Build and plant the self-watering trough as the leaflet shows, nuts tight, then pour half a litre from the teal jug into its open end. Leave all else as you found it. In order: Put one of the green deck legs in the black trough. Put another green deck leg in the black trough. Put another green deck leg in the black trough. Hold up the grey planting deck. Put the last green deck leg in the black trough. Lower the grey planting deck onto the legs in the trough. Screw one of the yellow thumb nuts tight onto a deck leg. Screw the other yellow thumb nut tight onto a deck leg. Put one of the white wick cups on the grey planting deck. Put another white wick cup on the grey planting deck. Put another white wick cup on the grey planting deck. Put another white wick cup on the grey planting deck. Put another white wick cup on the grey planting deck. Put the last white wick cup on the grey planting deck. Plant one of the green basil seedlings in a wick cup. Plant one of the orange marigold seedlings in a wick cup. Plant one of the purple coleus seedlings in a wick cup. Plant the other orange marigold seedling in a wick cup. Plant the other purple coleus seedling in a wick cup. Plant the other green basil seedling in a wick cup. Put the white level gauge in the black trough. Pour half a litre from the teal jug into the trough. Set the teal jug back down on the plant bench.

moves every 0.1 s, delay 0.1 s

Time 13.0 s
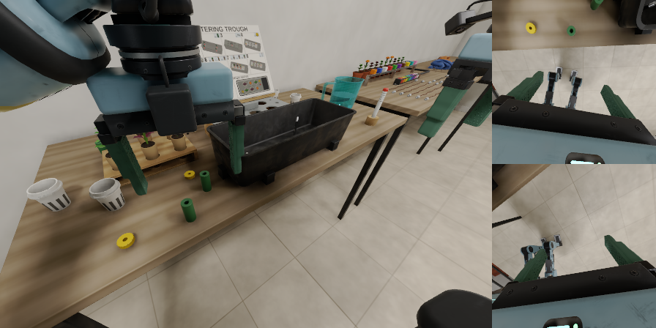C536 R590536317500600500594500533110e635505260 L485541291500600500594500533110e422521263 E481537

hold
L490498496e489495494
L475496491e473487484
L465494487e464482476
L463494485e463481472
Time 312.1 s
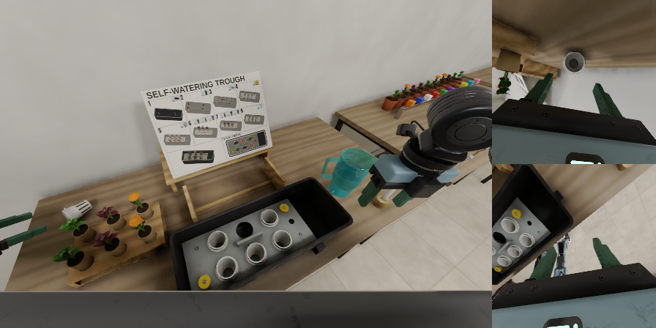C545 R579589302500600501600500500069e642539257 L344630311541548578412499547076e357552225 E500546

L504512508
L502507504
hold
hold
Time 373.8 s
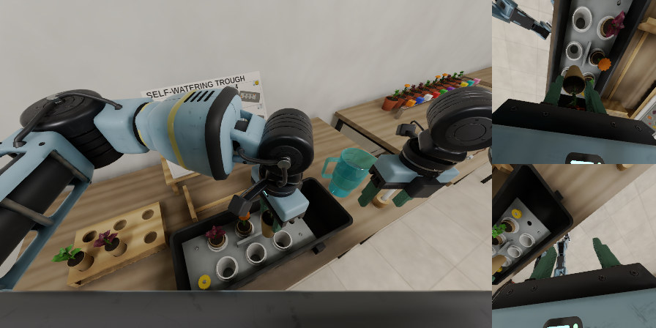C545 R579589302500600500600500500069e641539257 L519594294500600499455501590039e440541304 E500546

L527518507
L517524504500501499500
L507525503
L501522502
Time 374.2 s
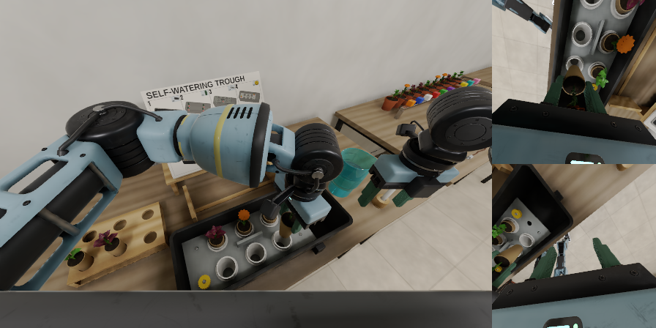C545 R579589302500600501600500500069e641539257 L529603297500600499457500590039e452545303 E500546

L499518501
L499514500
L500508500
hold
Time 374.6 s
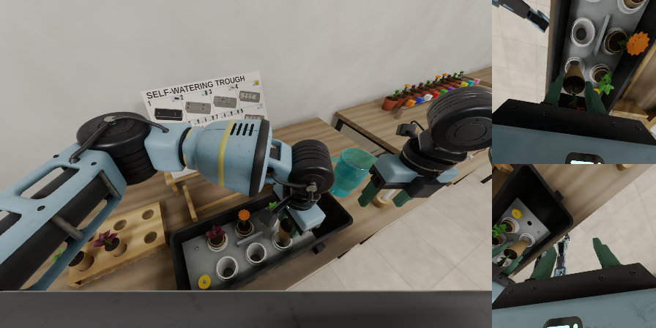C545 R579589302500600501600500500069e642539257 L529609297500600499457500590039e452549303 E500546

hold
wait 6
L500510500
L500520500
L500527500
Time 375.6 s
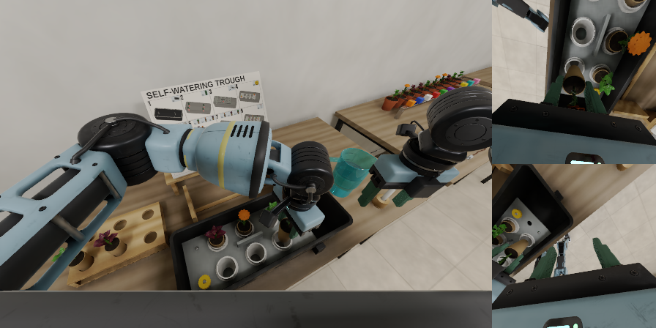C545 R579589302500600501600500500069e641539257 L529612297500600500457500590039e453551303 E500546

L501528500501501500500
L501526500
L500523500
L499517501
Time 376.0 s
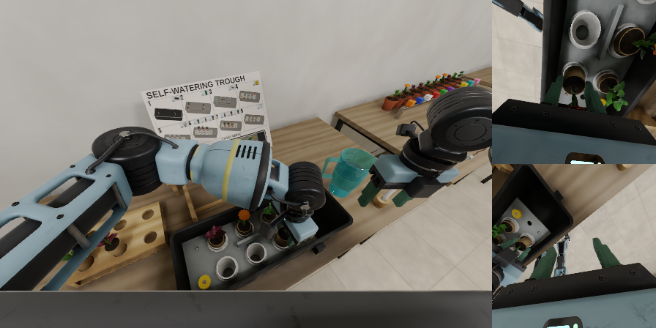C545 R579589302500600501600500500069e641539257 L530623297500600500458500591039e454557302 E500546

L500512501
L500506500
hold
hold
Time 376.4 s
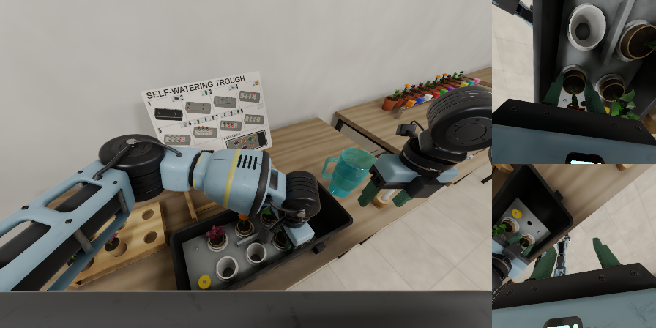C545 R579589302500600501600500500069e642539257 L530629297500600500458500591039e454560302 E500546

hold
L500500500500499500515
L500500500500499500510
L500500500500500500500
hold
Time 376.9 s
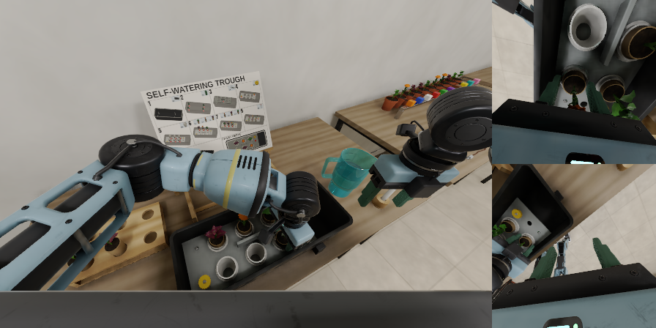C545 R579589302500600501600500500069e641539257 L529629297500600500457500590049e454560302 E500546

hold
hold
L500490501
L500479501
L500469501
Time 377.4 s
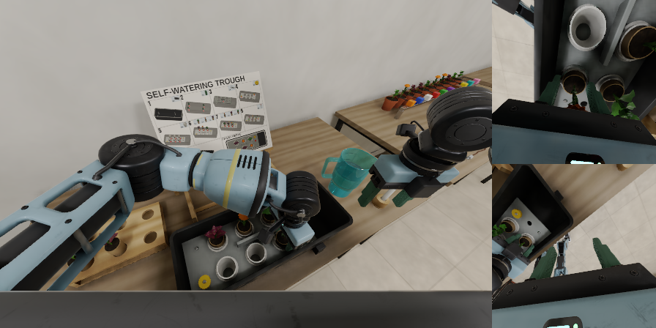C545 R579589302500600500600500500069e641539257 L529627298500600500458500591049e454559302 E500546

L501463500
L500456500
L495453499500500500505
L480460499e480475504
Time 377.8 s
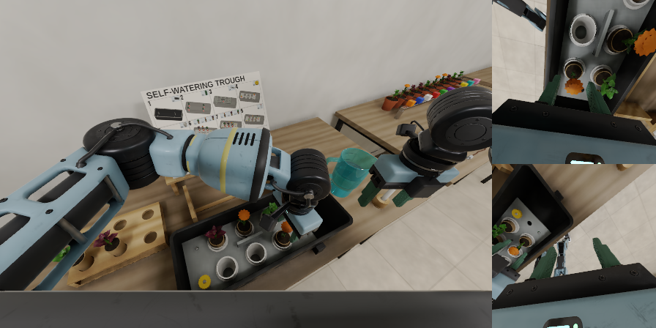C545 R579589302500600501600500500069e642539257 L530614298500600500458500591049e453551303 E500546

L463472499499499500500
L451486499499498500500
L447494499500498500500
L445500497500498501500
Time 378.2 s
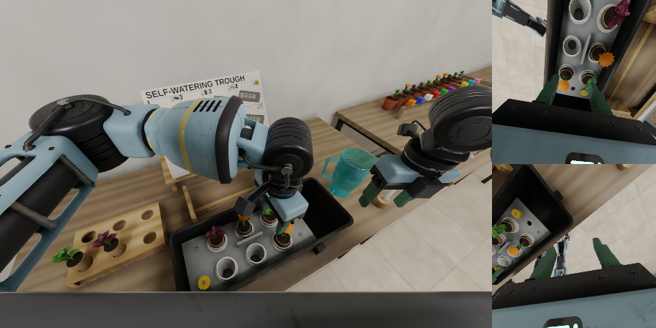C545 R579589301500600501600500500069e642539256 L516598297501600500456500590054e439542304 E500546

L444501496
L444500497499498501504
L443500498499498500500
L443501499e444499476
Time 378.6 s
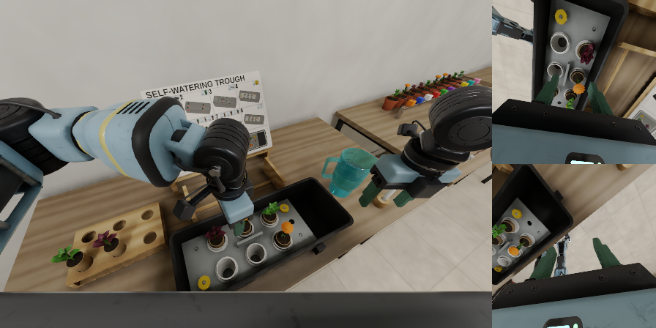C545 R579589301500600501600500500069e642539257 L492598296500600501454499589058e415543300 E500546

L444501499500498501500
L445502500
L445504501
L444504499
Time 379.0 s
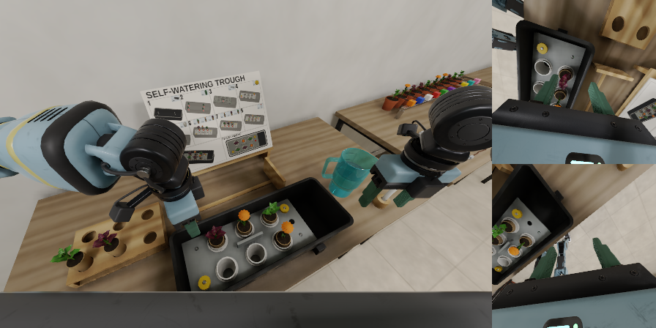C545 R579589302500600501600500500069e642539257 L468598295500600501452499588058e391543288 E500546

L444503498
L445502498e460500450
L446502498
L448502498
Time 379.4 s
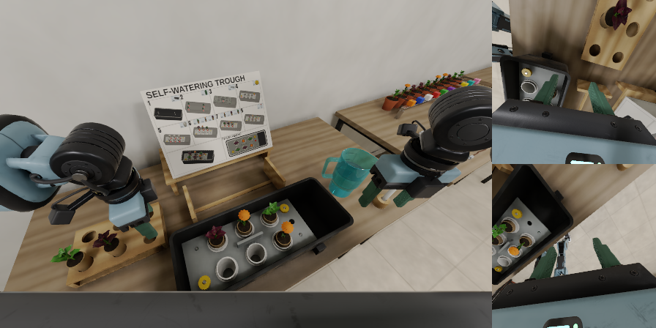C545 R579589302500600501600500500069e642539256 L447600295500600501452500588058e372545268 E500546

L449504497499499500500
L451503497
L455505497500500500504
L463512498
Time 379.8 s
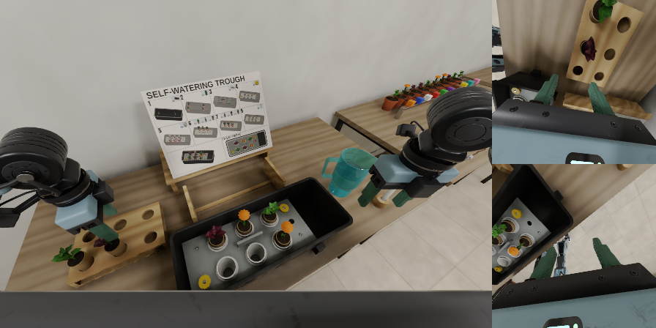C545 R579589302500600501600500500069e642539257 L422601294501600500451500587058e361546247 E500546

L472520499500500501500
L485524499500500501497
L494524500
L499520500
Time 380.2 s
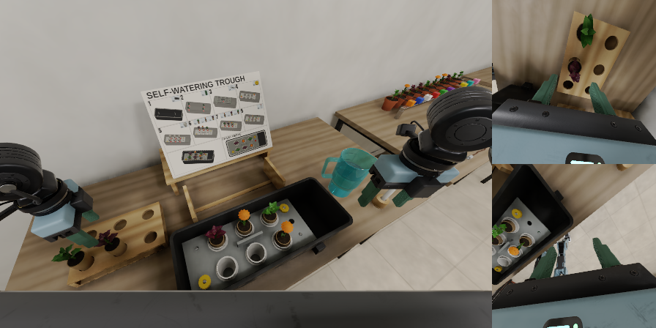C545 R579589302500600501600500500069e642539257 L410609293500600500452500588059e358548236 E500546

L500515500
L501508500
L500503500
hold
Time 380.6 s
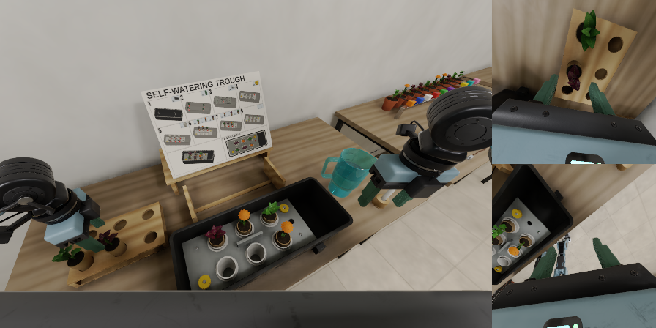C545 R579589302500600501600500500069e642539257 L410615293500600500452500588059e358549237 E500546

hold
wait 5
L499509500
L499518500500500500497
L499524500500500500507
